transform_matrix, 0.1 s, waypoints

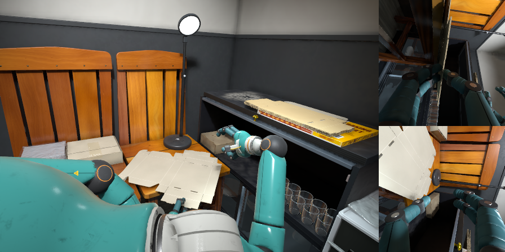R 701 -268 277, 74 58 -35, 23 27 93, 45, tips 0 -31 145, 12 30 147, -12 31 146. L 611 -139 36, 99 -11 1, 0 8 100, 0, tips 0 8 146, 12 -8 147, -12 -9 148. Base. Camera -41 -242 626, 92 13 -37, 17 -98 5
right matrix: -0.633 0.227 0.740 0.701 0.771 0.274 0.576 -0.268 -0.072 0.935 -0.348 0.277; gripper: 0.045; thumb: 0.000 -0.031 0.145; index: 0.012 0.030 0.147; middle: -0.012 0.031 0.146
left matrix: 0.114 0.002 0.994 0.611 0.990 0.081 -0.113 -0.139 -0.080 0.997 0.007 0.036; gripper: 0.000; thumb: 0.000 0.008 0.146; index: 0.012 -0.008 0.147; middle: -0.012 -0.009 0.148
base: 0.000 0.000 0.000

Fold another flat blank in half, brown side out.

right matrix: -0.631 0.230 0.740 0.701 0.773 0.269 0.575 -0.268 -0.067 0.935 -0.348 0.278; thumb: 0.000 -0.032 0.145; index: 0.012 0.029 0.146
left matrix: 0.100 0.045 0.994 0.609 0.870 0.482 -0.109 -0.129 -0.484 0.875 0.009 0.066; gripper: 0.001; thumb: 0.000 -0.016 0.132; index: 0.012 0.009 0.138; middle: -0.012 0.011 0.137
